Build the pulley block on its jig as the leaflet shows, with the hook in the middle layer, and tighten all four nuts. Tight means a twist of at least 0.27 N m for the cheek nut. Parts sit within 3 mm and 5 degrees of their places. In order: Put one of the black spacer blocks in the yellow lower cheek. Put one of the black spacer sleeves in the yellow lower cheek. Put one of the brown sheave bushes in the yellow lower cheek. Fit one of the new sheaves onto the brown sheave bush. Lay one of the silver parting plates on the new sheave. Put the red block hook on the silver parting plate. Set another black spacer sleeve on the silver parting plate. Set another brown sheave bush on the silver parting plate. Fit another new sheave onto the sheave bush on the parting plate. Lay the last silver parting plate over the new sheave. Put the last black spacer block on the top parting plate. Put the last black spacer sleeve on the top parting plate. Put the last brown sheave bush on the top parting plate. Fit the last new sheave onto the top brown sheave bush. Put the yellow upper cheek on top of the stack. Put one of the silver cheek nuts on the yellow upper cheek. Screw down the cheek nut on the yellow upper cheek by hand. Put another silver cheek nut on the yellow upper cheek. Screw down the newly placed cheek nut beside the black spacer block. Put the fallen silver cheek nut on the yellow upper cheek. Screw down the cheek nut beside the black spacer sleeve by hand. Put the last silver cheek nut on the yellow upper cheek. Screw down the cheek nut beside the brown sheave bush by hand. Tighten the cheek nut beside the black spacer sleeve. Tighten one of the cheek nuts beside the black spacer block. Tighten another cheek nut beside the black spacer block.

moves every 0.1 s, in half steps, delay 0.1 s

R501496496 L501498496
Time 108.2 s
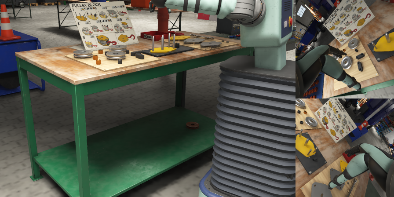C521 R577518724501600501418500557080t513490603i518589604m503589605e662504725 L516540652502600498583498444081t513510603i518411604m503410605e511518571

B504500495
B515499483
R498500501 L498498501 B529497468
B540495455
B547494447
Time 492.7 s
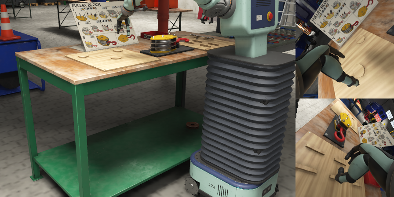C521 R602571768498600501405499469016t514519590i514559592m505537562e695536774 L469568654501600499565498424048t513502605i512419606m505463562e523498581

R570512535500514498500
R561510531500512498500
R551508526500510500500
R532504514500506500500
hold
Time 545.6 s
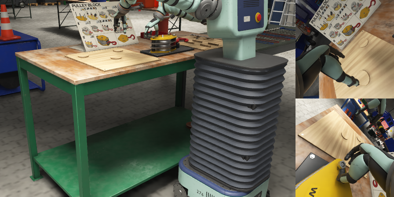C521 R507581692499600501411500455013t512520591i514557591m505536561e591556735 L464566661502600498564497423048t513502605i512419606m505463562e495507572

R520496538
R486498542t501500500
R462500532i500495499
R468498497i501495499
R484496463i500499500
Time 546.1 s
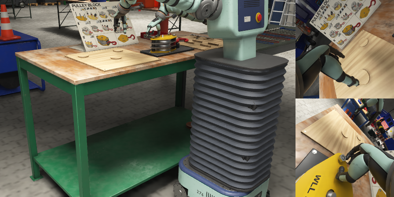C521 R507581698500600501411500455013t514522590i514558592m505536562e592555736 L464566661502600498564497423048t513502605i512419606m505463562e494508572

R516496459
R541494473
R538496503
R520498536e523512518
R491496539
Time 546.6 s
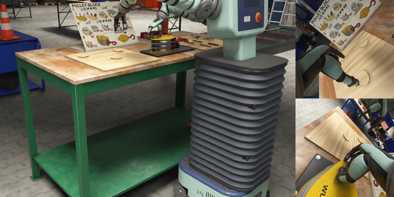C521 R510581692499600501411500455013t514521591i514557592m505536562e592556737 L464566661501600498564498423048t513502605i512419606m505463562e495507572

R467498527
R471498493i501496499
R488498462i500499500
R518496459
R543494475
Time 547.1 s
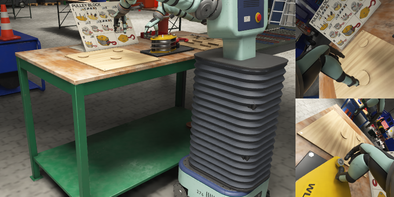C521 R505582694500600501411500455013t513520591i514557592m505536562e589555734 L464566661502600498564497423048t513502605i512419606m505463562e494508572

R542498506t504502499
R522500538
R488500542t500501500
R464500533
R468500497i501494498
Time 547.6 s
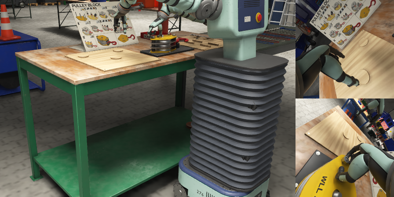C521 R509581696499600502411500455014t515522590i514561593m505536562e593557738 L464566660502600498564498423048t513502605i512419606m505463562e494508572

R486498462i500498499
R518496457i500500499
R543496473i500501500
R540498503i500501501
R520496536t502500500
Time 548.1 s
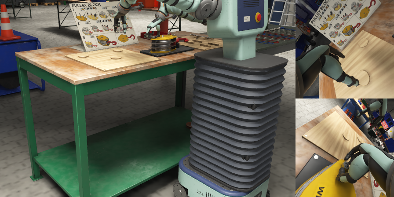C521 R510582692499600501411500455012t513521591i514557591m505536562e593557737 L464566661502600498564497423048t513502605i512419606m505463562e495507572

R488496540
R465498535
R475498519i500495499
Ri500498499
Ri500500499
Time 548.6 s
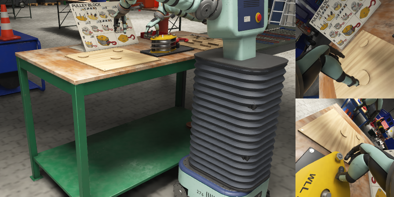C521 R506582699500600501411500455013t515521591i514557592m505536562e591555736 L464567661502600498564497423048t513502605i512419606m505463562e494508572

Ri500501500
hold
hold
R496498474
R497496450
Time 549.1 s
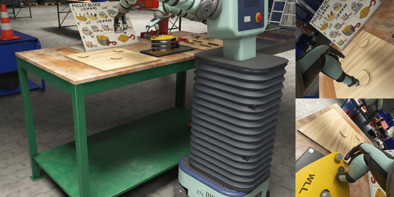C521 R506581699499600501411500455013t515521591i514557591m505536562e591555736 L464566661501600498564497423048t513502605i512419606m505463562e494508572

R519496455
R541496473t502501499
R538496503
R518496535e521510517
R487498540
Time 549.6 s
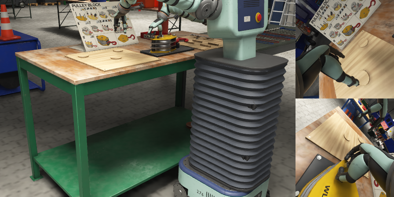C521 R511581693499600501411500455013t514521590i514558592m505536562e593557737 L464566661501600498564498423048t513502605i512419606m505463562e495507572

R464500531
R468498495i500496499
R486496462
R518496459
R543496473
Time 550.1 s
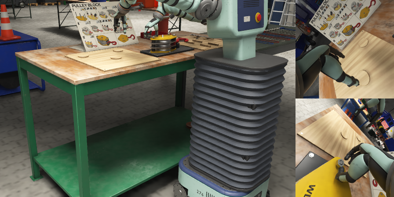C521 R504582694500600501411500455014t513520590i514557592m505536562e589555734 L464567661502600498564497423048t513502605i512419606m505463562e494508572

R540496503
R520498536
R488500542
R464502533
R468500497
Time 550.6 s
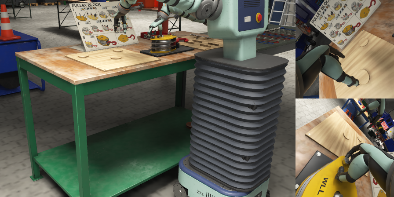C521 R509581696499600502411500455015t514521590i514561592m505536562e593557737 L464566660501600498564498423048t513502605i512419606m505463562e494508572

R486496462
R518496457
R544496471
R538496503t504503500
R518496535
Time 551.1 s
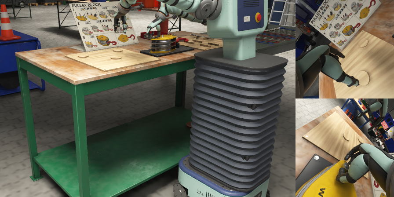C521 R510582691499600501411500455013t514521590i514557591m505536562e592557737 L464566661501600498564497423048t513502605i512419606m505463562e495507572

R487498540t500501500
R462500530
R468498497
R486498464t500499500
R518496459
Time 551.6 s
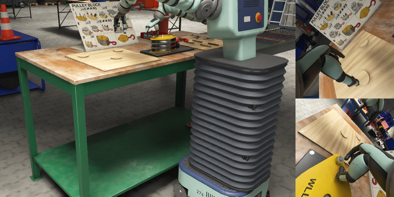C521 R504582695500600501411500455012t514522590i514557591m505536562e589555734 L464567661502600498564497423048t513502605i512419606m505463562e494508572

R544496471
R541498499t506501500
R521498534
R488498540t501501500i500501500e502502500
R464498531
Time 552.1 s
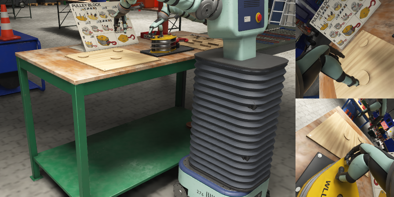C521 R511581693499600501411500455014t515521591i515559592m505536562e593557738 L464566660501600498564498423048t513502605i512419606m505463562e495507572

R468498497t499500500i499496500
R486496464
R520496457i500499500
R546496472
R540496503t506502499
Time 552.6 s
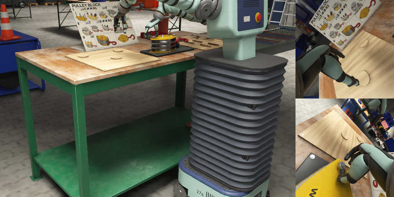C521 R506582693500600501411500455014t509520591i514557592m505536562e590556734 L464567662502600498564497423048t513502605i512419606m505463562e494507572

R518496537t502501499i500501500
R488498542
R463500535
R466500496i500495499
R484496461i500498499
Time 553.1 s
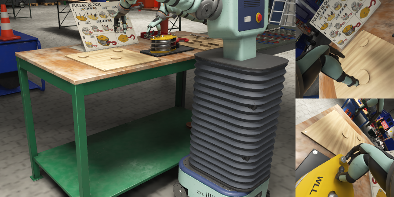C521 R507581697500600501411500455013t514522590i514559592m505536562e592556736 L464566661502600498564497423048t513502605i512419606m505463562e494508572

R516494459i500499500
R542494471
R540496503t504502500
R520498536
R488498540
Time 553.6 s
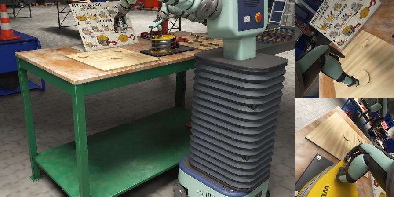C521 R511581693499600501411500455013t514522590i514559592m505536562e593557738 L464566660501600498564498423048t513502605i512419606m505463562e495507572

R465500535
R475498519i500496499
R493496504t500499500
hold
Ri500501500
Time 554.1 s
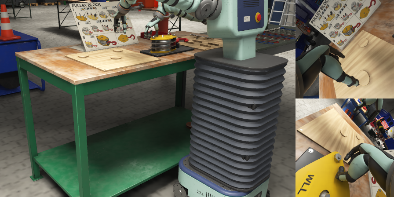C521 R505582699500600501411500455012t515522591i514557592m505536562e591555736 L464567661502600498564497423048t513502605i512419606m505463562e494508572

hold
hold
R497498477
R497496452
R519496455
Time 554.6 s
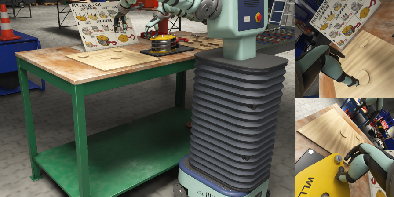C521 R505581695500600501411500455013t514521591i514557592m505536562e589554734 L464566661502600498564497423048t513502605i512419606m505463562e494508572

R542494471
R539494501t506502499
R520498536t502502499
R488500540t500501500
R464502533i500496499
